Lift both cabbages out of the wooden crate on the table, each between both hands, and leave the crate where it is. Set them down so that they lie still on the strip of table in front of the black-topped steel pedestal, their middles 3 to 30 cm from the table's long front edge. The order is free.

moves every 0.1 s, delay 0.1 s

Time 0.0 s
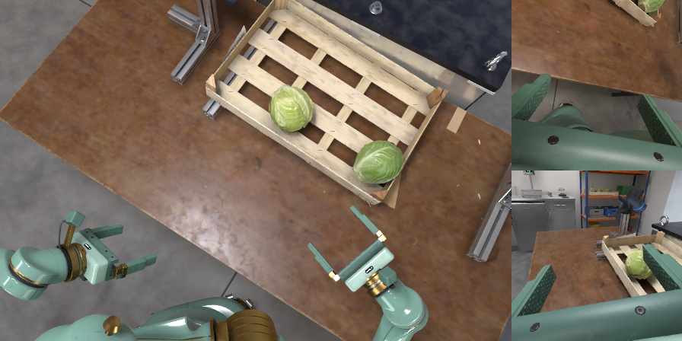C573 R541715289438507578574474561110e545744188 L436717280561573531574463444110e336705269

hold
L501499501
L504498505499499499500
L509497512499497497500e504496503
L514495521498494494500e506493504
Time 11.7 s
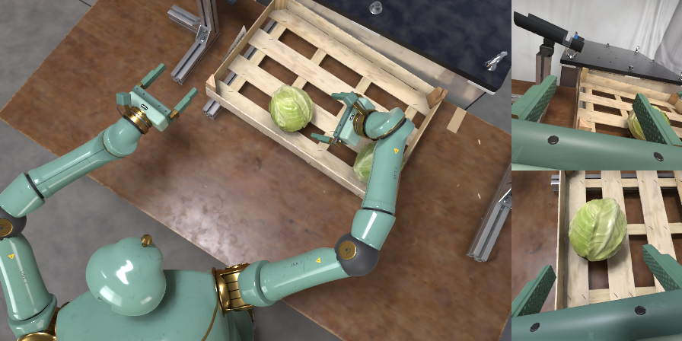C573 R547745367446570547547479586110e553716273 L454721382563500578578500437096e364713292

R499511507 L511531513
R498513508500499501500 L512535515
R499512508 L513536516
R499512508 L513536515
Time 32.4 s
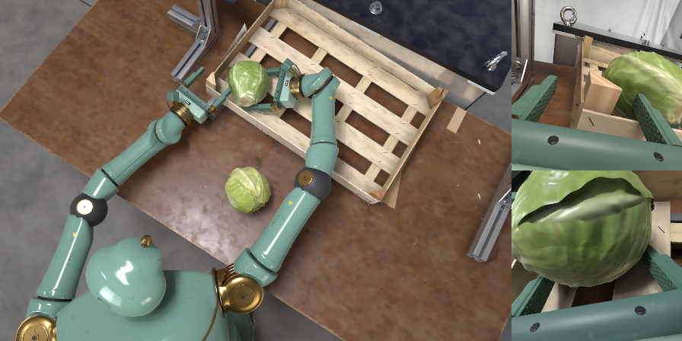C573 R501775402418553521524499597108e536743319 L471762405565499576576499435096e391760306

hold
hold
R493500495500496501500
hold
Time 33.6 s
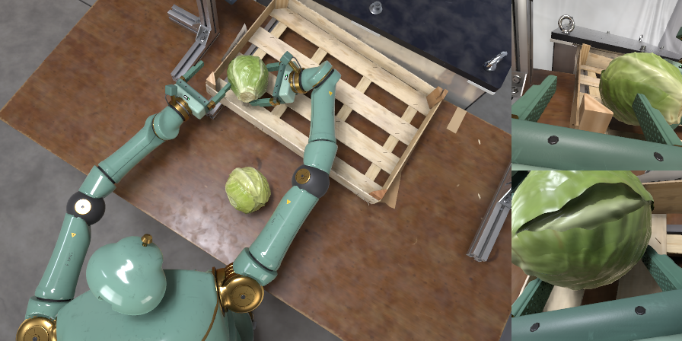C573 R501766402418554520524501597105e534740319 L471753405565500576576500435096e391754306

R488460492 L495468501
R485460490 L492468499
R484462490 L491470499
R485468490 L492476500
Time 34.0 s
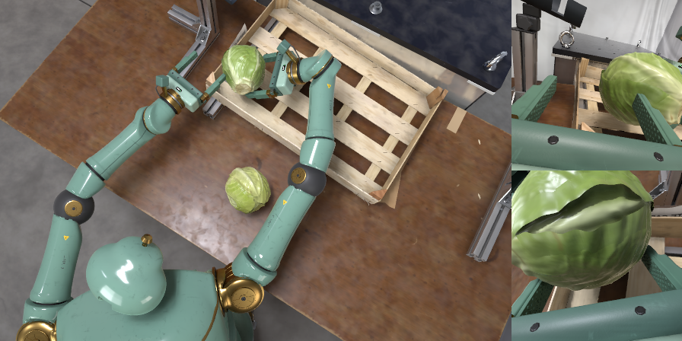C573 R497752400418554520524501597105e531734319 L468739404565499576576501435096e389742305

R487475491 L495483501
R491484493 L499492501
hold
hold
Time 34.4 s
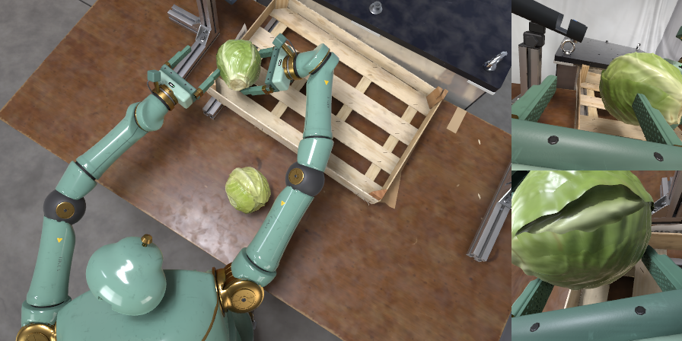C573 R495746399418554520524501597105e529730318 L466733403565499576576501435096e386736303

hold
hold
R487492490 L494500499
R478492486 L485500496
R468490481502496501506 L474500491
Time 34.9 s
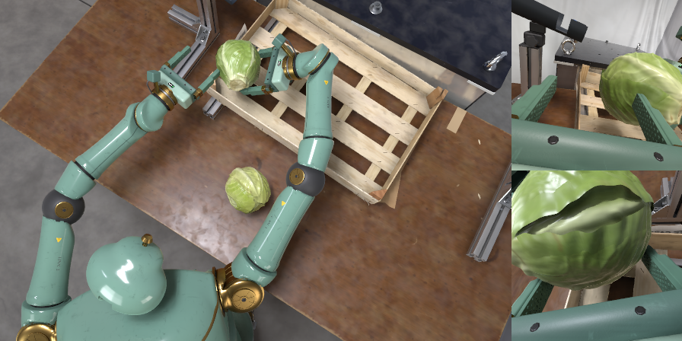C573 R494746399418554519524501597105e530729317 L465733402565499576576501435096e384735303

R461491478 L468500488
R457491476502496502500 L464501486e467477488
R456492475 L462501485
R454494474 L461502485
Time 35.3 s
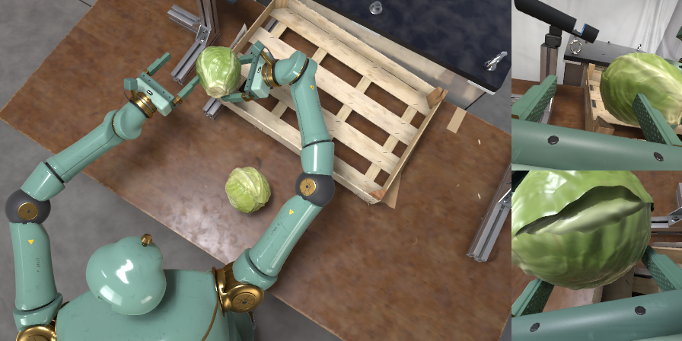C573 R480745393419555520524501597105e535724311 L450732396565499576576500435095e367727300

R452495473 L459503484
R453498472 L460506484
R454502473 L461510485
R459510476 L466517487
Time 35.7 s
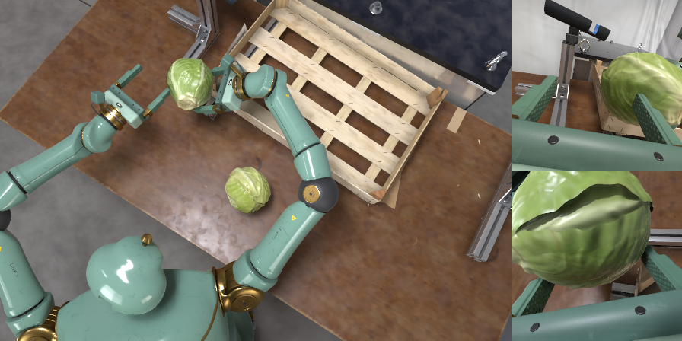C573 R461747385418554520524501597105e535721307 L432734388565499576576500435096e347724294

R463518478 L472526489499497500500
R469527481 L477534491
R472532482 L481539493
R474534483 L482540494
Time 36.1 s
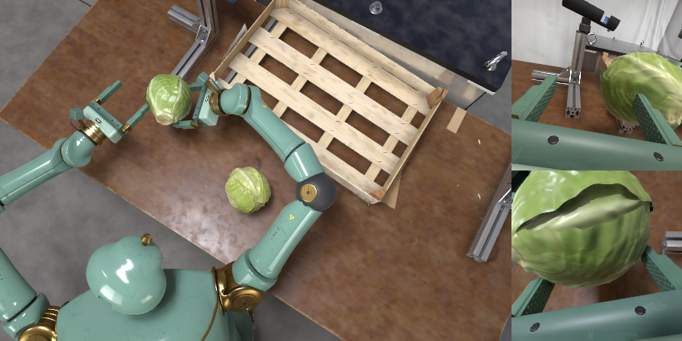C573 R447757379418554520524501597105e534721308 L417744382565499576576500435095e331731289

R476533483 L483540494
R479530485 L487537495
R483526487 L492532497e496516501
R487521489 L496527499e501511503
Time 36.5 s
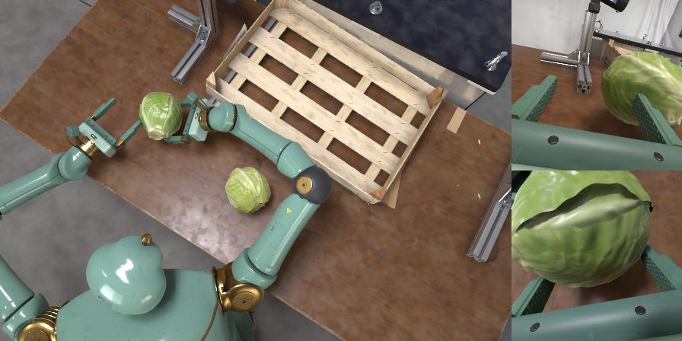C573 R438774375418554520524501597105e532726313 L408761378565499576576500435095e322744287

R490516490 L499523500
R493512492 L501519502
R494508493 L502515503
R495503493 L503510503
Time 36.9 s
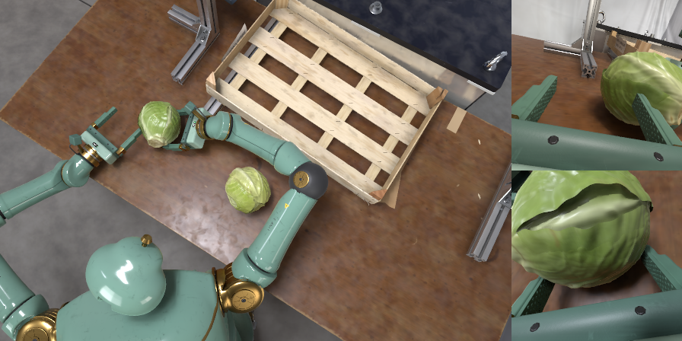C573 R436784374418554520524501597105e532730316 L406771377565499576576500435095e320751287

R495505493 L504511504
R496506493
hold
hold
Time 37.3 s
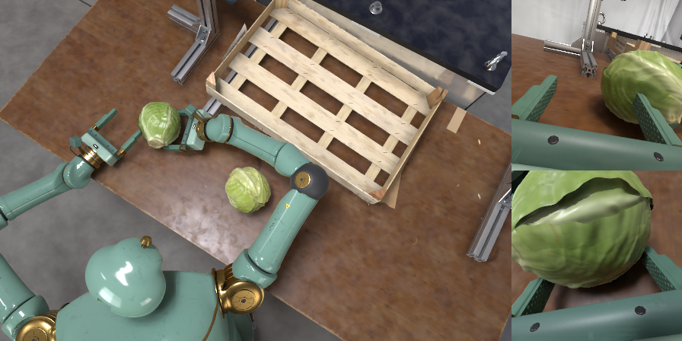C573 R435785374418552522524498597104e532732317 L406773376565498576576498435095e320754287

L503506504
hold
hold
R500497496500498500514 L501503502
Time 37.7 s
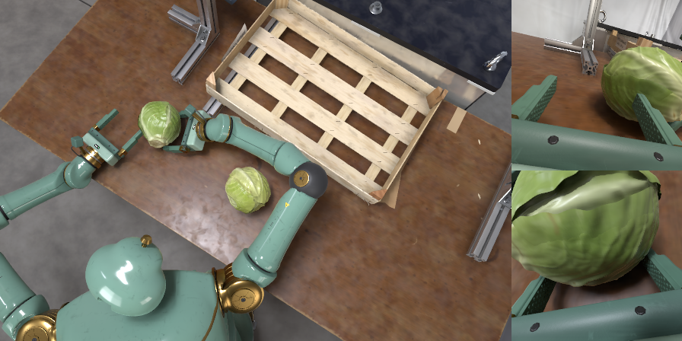C573 R435786373417553519522500597103e532732317 L406774377565498576576499435096e320754287

R502497495 L499503500
R506498496 L497502498
R510498497 L494499495
R513495497 L491495491
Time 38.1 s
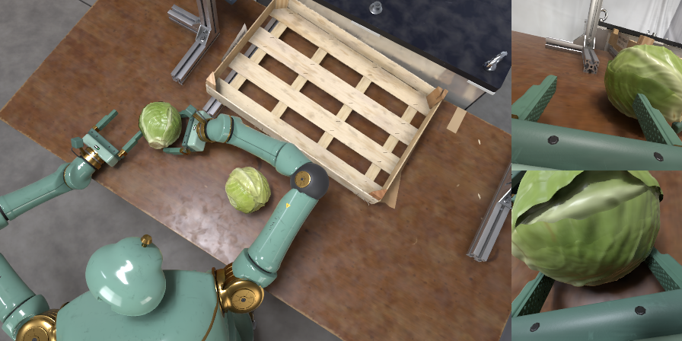C573 R436786372417553518521500598110e533732317 L405775376564499577577499436096e320754287

R515491497 L489492488
R516485496 L489486487
R517478496 L489479486
R516471495 L490469486
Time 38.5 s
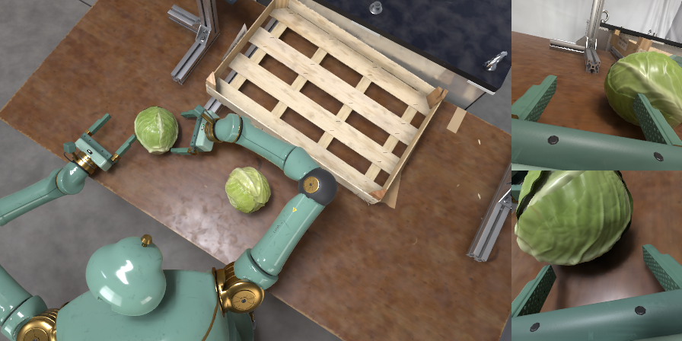C573 R443782371417553518521500598110e538731312 L401772372563500578578500437096e316750282

R515465496 L491463487
R514462497 L491462489
R513464497 L492464490e496476483
R510470497 L494470491e497478485
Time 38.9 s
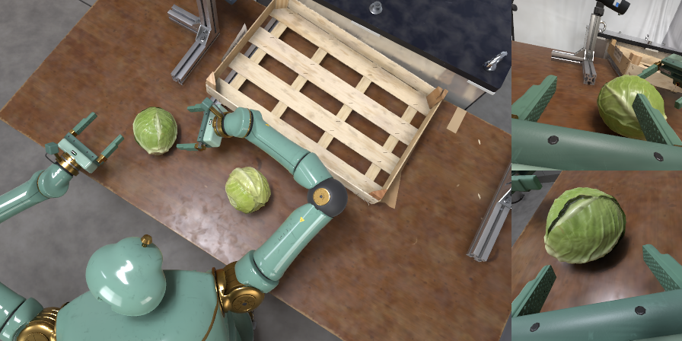C573 R450768370417553518521500598110e542726305 L396757366563500578578500437096e312741274

R508479498 L495478493
R504489499 L497489497
hold
hold
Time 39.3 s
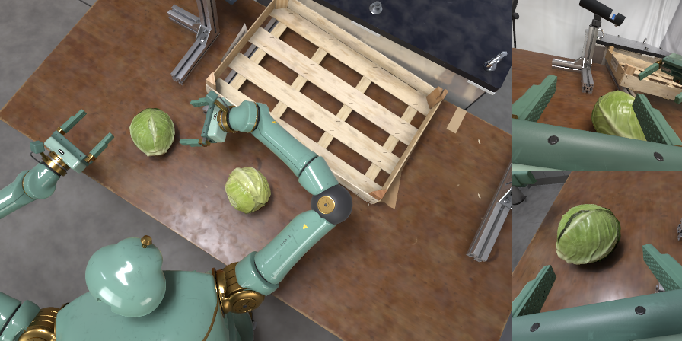C573 R453758369417553518521500598110e543722302 L394747364563500578578500437096e311734269

L501498499
hold
L500499499
hold
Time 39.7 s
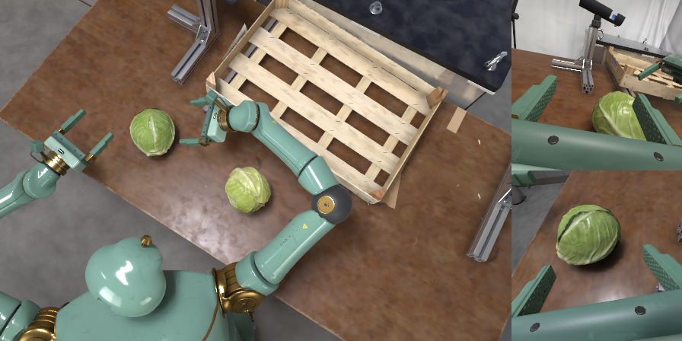C573 R453758369417553518521500598110e543722302 L394747364563500578578500437096e311734269

hold
hold
hold
hold
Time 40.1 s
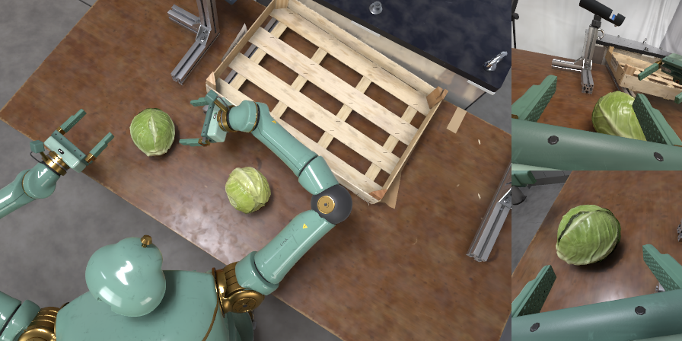C573 R453758369417553518521500598110e543722302 L394747364563500578578500437096e311734269

hold
hold
hold
hold
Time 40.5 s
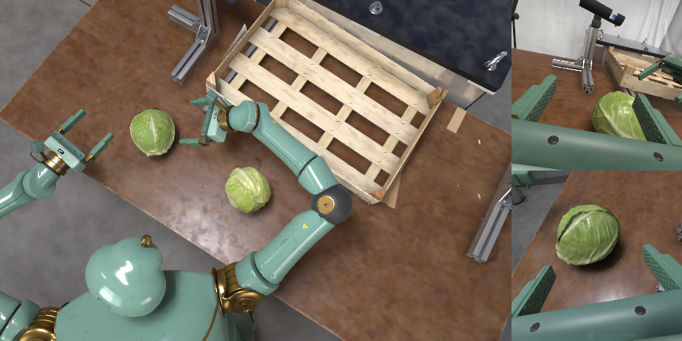C573 R453758369417553518521500598110e543722302 L394747364563500578578500437096e311734269

done
